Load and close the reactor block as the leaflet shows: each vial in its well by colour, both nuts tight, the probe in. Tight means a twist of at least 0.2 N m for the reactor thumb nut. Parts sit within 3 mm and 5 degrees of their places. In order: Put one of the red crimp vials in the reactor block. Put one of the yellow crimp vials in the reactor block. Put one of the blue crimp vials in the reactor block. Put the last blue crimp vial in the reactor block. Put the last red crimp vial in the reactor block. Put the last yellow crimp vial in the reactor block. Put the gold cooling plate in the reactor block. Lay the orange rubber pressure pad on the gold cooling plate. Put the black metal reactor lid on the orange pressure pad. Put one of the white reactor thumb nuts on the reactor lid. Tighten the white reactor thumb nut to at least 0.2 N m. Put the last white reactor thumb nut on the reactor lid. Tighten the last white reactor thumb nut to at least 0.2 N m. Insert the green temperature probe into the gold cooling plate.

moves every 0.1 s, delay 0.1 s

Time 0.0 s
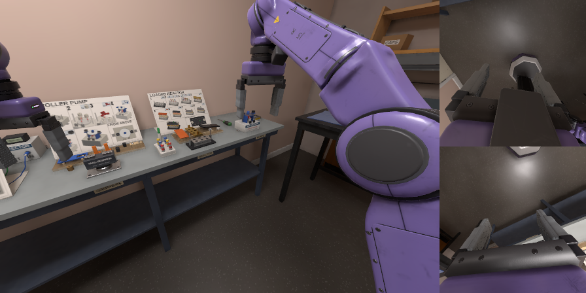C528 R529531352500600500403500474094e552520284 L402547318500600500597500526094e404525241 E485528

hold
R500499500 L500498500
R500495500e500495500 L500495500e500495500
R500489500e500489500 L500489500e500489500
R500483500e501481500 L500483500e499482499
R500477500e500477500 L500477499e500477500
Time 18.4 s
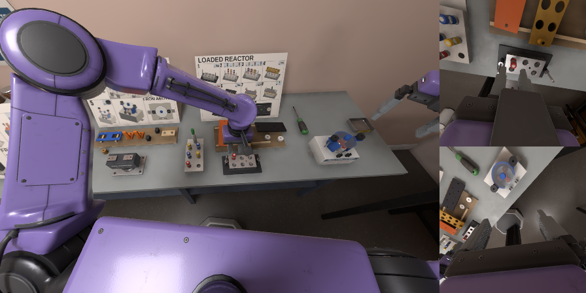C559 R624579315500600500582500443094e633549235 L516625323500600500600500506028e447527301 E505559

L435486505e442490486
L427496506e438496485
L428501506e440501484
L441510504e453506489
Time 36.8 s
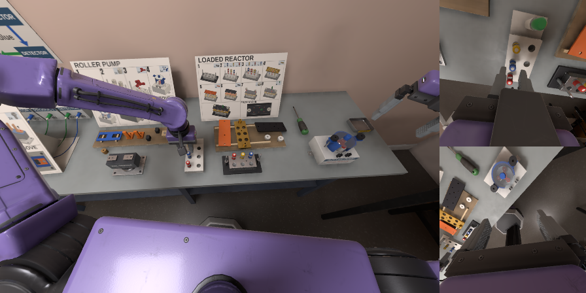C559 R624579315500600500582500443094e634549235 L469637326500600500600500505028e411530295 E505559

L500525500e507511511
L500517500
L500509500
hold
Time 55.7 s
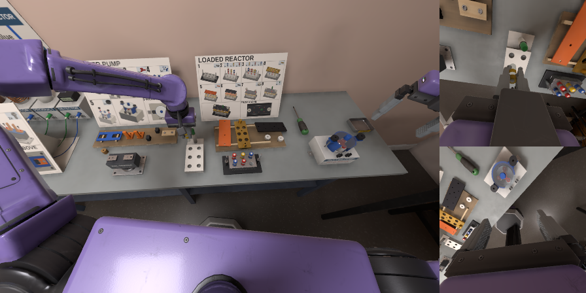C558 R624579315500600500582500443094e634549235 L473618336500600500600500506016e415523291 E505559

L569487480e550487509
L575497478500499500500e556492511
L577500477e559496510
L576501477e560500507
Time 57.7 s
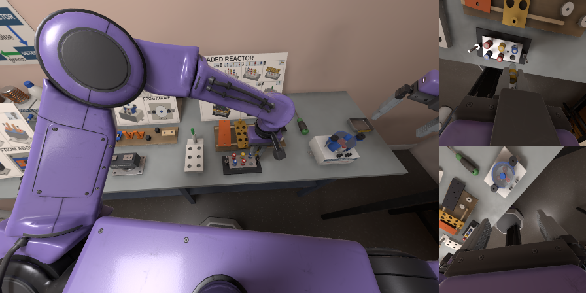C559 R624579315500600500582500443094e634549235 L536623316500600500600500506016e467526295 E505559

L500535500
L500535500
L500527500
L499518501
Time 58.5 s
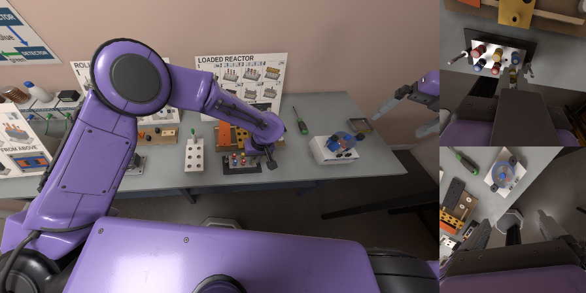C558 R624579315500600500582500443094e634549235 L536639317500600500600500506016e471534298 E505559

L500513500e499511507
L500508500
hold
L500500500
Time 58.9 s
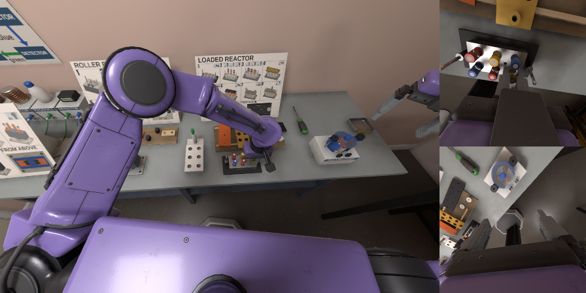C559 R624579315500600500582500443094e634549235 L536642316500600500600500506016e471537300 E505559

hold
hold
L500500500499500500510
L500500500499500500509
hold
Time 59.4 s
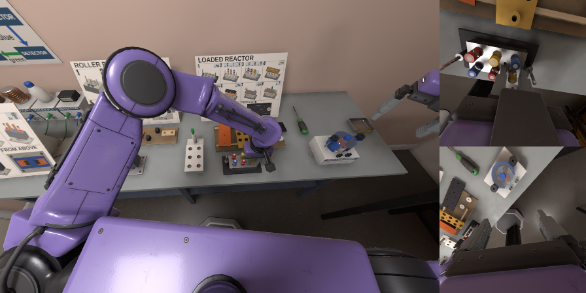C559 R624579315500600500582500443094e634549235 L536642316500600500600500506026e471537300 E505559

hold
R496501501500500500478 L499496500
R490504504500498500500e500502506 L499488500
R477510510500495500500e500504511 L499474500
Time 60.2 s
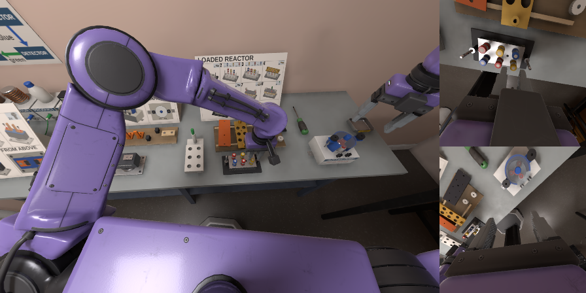C558 R607587322500600500588499453072e632548244 L533626317500600500600500506025e464528298 E505559

R431529530500486501500e481481542 L437483509
R430530530501486501500 L425491512
R431530531501486501500 L420494512e434486494
R431530530501485501500 L419496512e433490491
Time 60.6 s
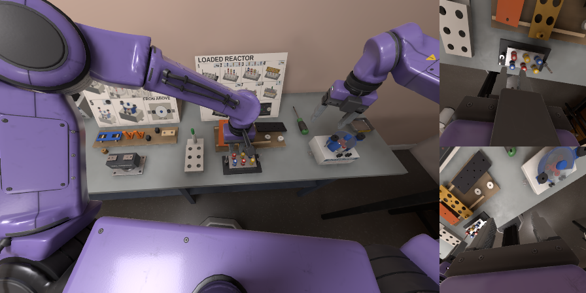C559 R587595331501600499594499466072e627542255 L514621320501600500600499507025e450522297 E505559

R432530530501485501500 L419496511e432495487
R432530530501485501500 L419496511e433499483
R432530530501486501500 L418496512e433503478
R432530530501486501500 L418495512e435507474
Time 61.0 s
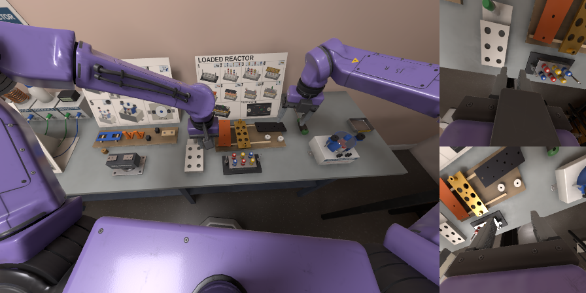C559 R561607343501600499599499485072e612541277 L483619325501600500600499506025e420520291 E505559

R432530530501486501500 L418496512e437511471
R435534529502486501500 L420495511e441515468
R440539527502487501500 L420496511e445519466
R452545521501489501500 L426496510e453521467
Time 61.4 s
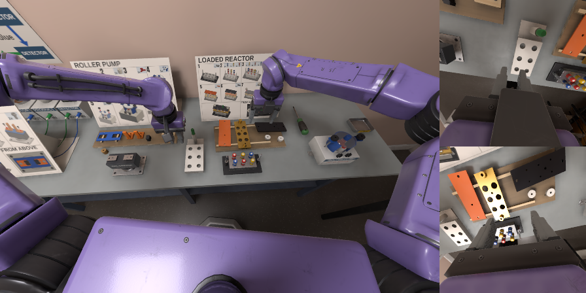C559 R542617351500600499600499500072e599544289 L459618329501600500600499506025e403524283 E505559

R468547515501493500500 L435497508e462520471
R483542508501496500500 L450498506e473516478
R494532504 L466499505e483511485
R499519501 L480499503
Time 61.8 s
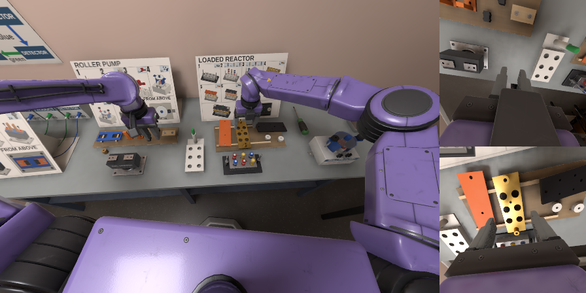C559 R530634356501600499600499508072e586554299 L437617332501600500600499506025e387532271 E505559

R501509501
hold
hold
hold
hold
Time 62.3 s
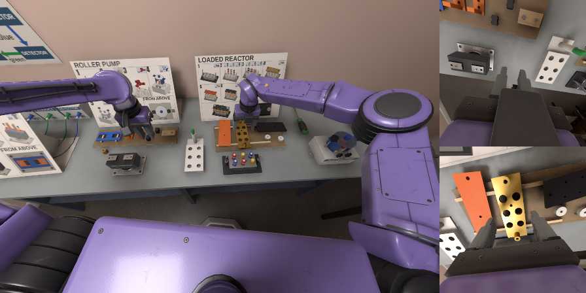C559 R530636357500600500600500508072e586556299 L434617332500600500600500507025e386532270 E505559

R501505500
R500511500
R500521500
R499525500
R500525500
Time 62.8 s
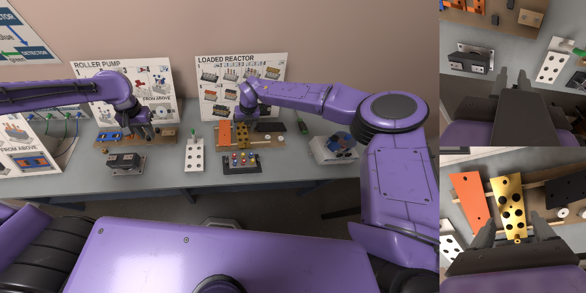C558 R530639357500600500600500508072e585557300 L434617332500600500600500507025e386532270 E505559

R500520500
R500515500
R500511500
hold
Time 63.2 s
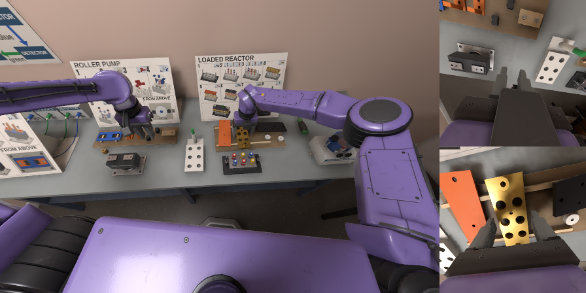C559 R530647357500600500600500508072e584562301 L434617332500600500600500507025e386532270 E505559

hold
hold
R501500499500500500479
hold
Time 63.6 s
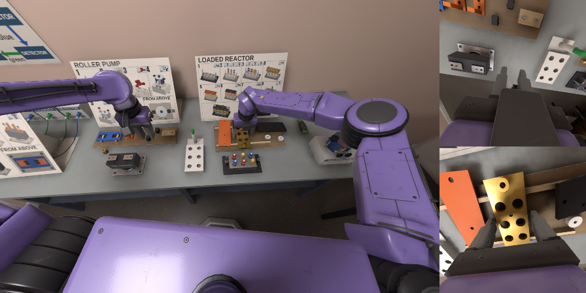C559 R530648357500600500600500508072e584562301 L434617332500600500600500507025e386532270 E505559

hold
R500500500
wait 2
R500492500500500500504
R500483500
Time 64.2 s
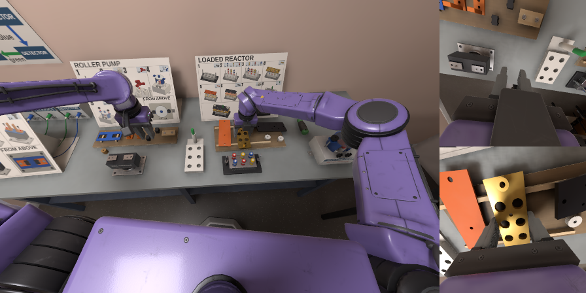C559 R530648357500600500600500508058e584562300 L434617332500600500600500507025e386532270 E505559

R500465500
R500452499500502500500
R499447495500511500500
R498454490500521500500
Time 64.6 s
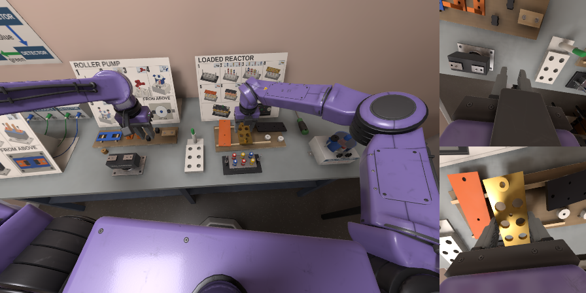C559 R530637356500600500600500507058e586557299 L434617332500600500600500507025e386532270 E505559

R497471485500533500500
R496486482499540500500
R496496481499545501500
R496498480500546501500 L500500500
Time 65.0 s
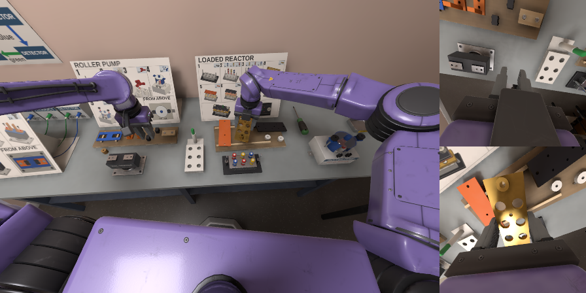C559 R529627352500600500595500469058e589551297 L434617332500600500600500507025e386532270 E505559

R496499480500547500500
R496499479500547500500
R496500479499547500500
R496500480499546500500
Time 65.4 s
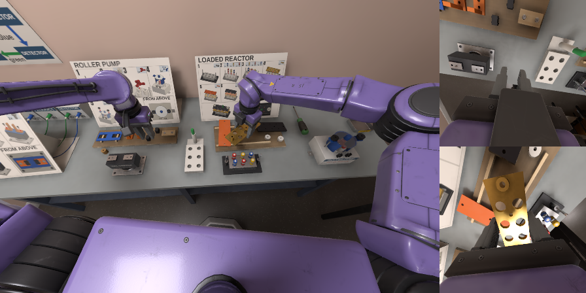C559 R528627344500600501558501418058e592550295 L434617332500600500600500507025e386532270 E505559

R496500482499542500500
R497499484500537500500
R498499488500528500500
R499499491500519500500
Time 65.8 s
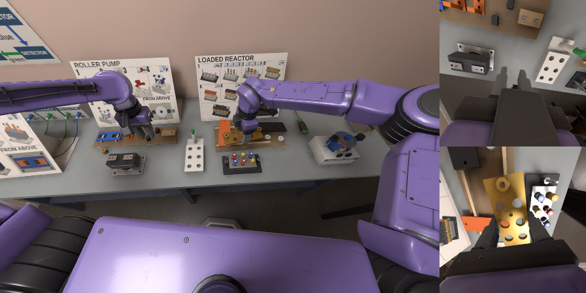C559 R526627338500600501515501401058e594549294 L434617332500600500600500507025e386532270 E505559

R499500495500510500500
hold
hold
R500499500
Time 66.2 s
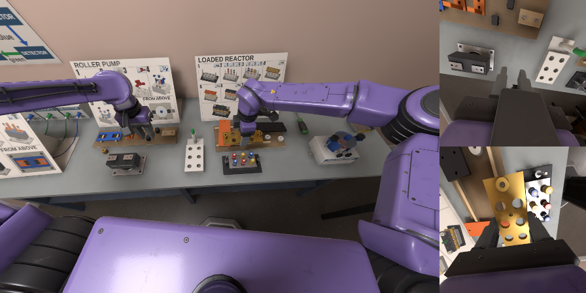C559 R526627337500600501506500400058e595550294 L434617332500600500600500507025e386532270 E505559

hold
R500499499
R500499493
R501499485
R502499471
R504500461499500500500
R504503459
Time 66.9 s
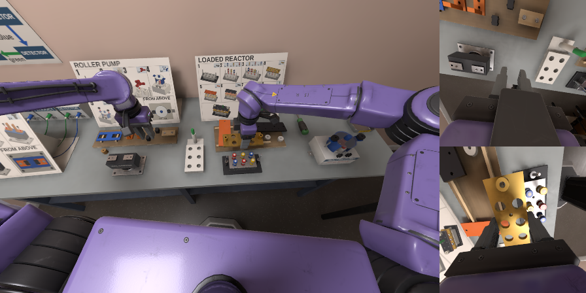C559 R526627333500600501506501400058e597549292 L434617332500600500600500507025e386532270 E505559

R503507465
R502511477
R501512489
R500509496
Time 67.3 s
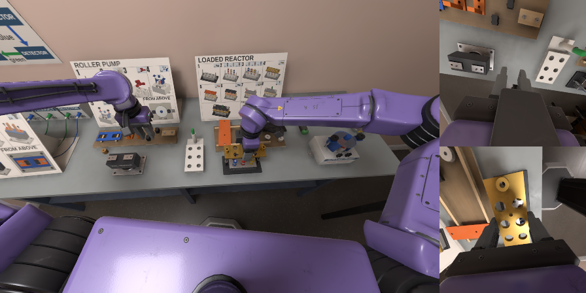C558 R527629320500600500507500400058e601549290 L434617332500600500600500507025e386532270 E505559

R500504499
hold
hold
hold
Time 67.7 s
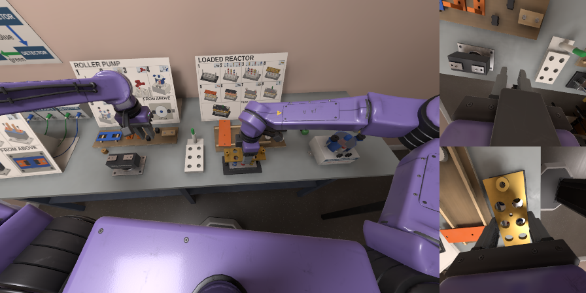C559 R527631319500600500507500400058e601550290 L434617332500600500600500507025e386532270 E505559

R500500500
R500502500
R500504500
R500506500
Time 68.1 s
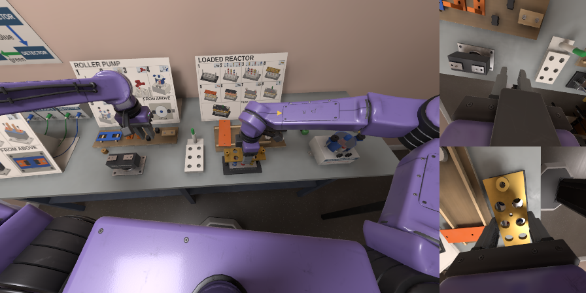C559 R527632319500600500507500400058e601550290 L434617332500600500600500507025e386532270 E505559

R500506500
R500506500
R500506499
R500506499
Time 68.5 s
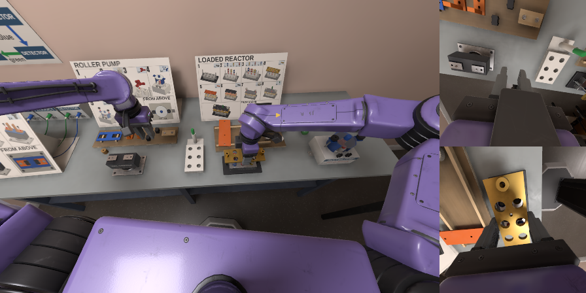C559 R527634320500600500506500400058e601551291 L434617332500600500600500507025e386532270 E505559

R500507499
R500507500
R500507500
R500506500
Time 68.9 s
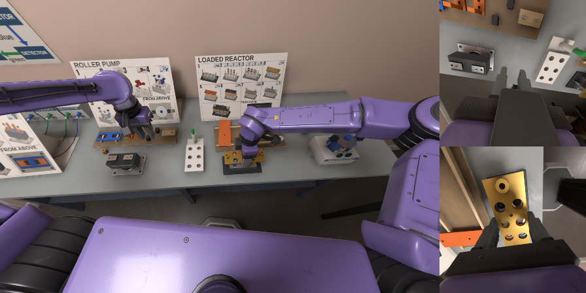C559 R527637319500600500506500400058e601553291 L434617332500600500600500507025e386532270 E505559

R500506500
R500506500
R500506500
R500506500
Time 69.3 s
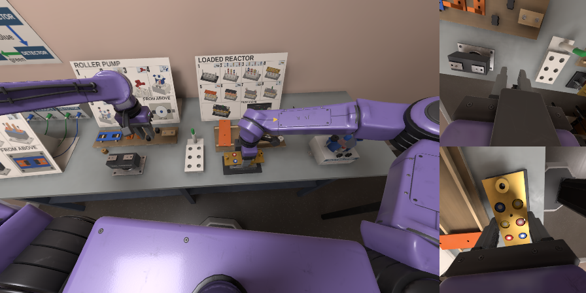C559 R527639319500600500507500400058e601554292 L434617332500600500600500507025e386532270 E505559

R500506500
R500506500
R500506500
R500506500
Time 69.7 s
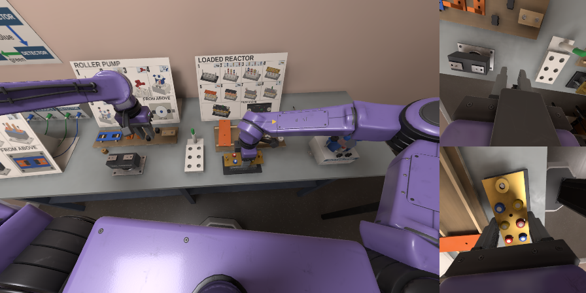C559 R527641319500600500506500400058e600555292 L434617332500600500600500507025e386532270 E505559

R500507500
R500507500
R500506500
R500506500
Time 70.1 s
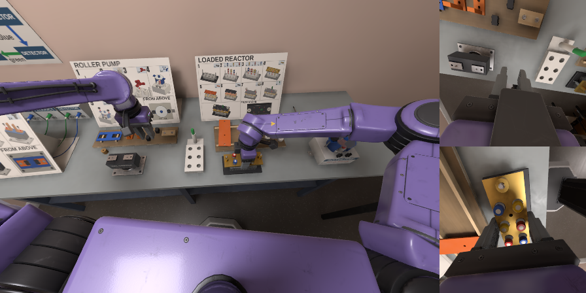C559 R527644319500600500507500400058e600556293 L434617332500600500600500507025e386532270 E505559

hold
R500499500
hold
hold
